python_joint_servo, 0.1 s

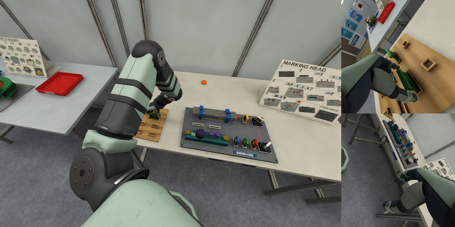R joints 149 36 -66 97 -69 -42 -80, 322 -484 182, 0 0 -100, 57 82 0, 51, tips 12 8 104, 20 71 105, 5 71 105, -8 34 56. L joints 122 19 2 101 52 -19 84, 402 438 56, 0 0 -100, 45 -89 0, 48, tips 13 4 105, 13 -77 107, 5 -37 62, -8 -34 55. Torso joints 777. Base. Head 40 52. Camera 112 48 654, 47 40 -78, 64 -76 0
right.servo_j([2.596, 0.626, -1.158, 1.687, -1.203, -0.730, -1.401])
right.gripper.move(0.051)
right.move_thumb(0.012, 0.008, 0.104)
right.move_index(0.020, 0.071, 0.105)
right.move_middle(0.005, 0.071, 0.105)
right.move_ring(-0.008, 0.034, 0.056)
left.servo_j([2.125, 0.337, 0.036, 1.768, 0.902, -0.333, 1.467])
left.gripper.move(0.048)
left.move_thumb(0.013, 0.004, 0.105)
left.move_index(0.013, -0.077, 0.107)
left.move_middle(0.005, -0.037, 0.062)
left.move_ring(-0.008, -0.034, 0.055)
torso.move(0.777)
base.move(0.000, 0.000, 0.000)
head.move(0.700, 0.901)

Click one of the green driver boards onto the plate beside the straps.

right.servo_j([2.597, 0.626, -1.159, 1.688, -1.203, -0.730, -1.402])
right.move_thumb(0.012, 0.007, 0.105)
left.servo_j([2.121, 0.338, 0.038, 1.769, 0.900, -0.329, 1.470])
left.gripper.move(0.041)
left.move_thumb(0.013, 0.002, 0.105)
left.move_index(0.013, -0.082, 0.105)
left.move_middle(0.005, -0.036, 0.062)
left.move_ring(-0.008, -0.034, 0.056)
